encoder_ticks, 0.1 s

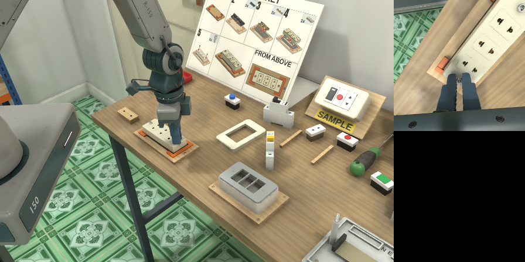R joints -22 39 10 125 -22 17 53, 409 206 46, 1 0 -100, 4 100 0, 8. Torso joints 567. Camera 551 -530 636, -10 79 -61, 99 6 -9
1797,2488,2162,3468,1798,2246,2655,8,567

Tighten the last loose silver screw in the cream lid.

1768,2490,2129,3468,1858,2231,2743,0,567
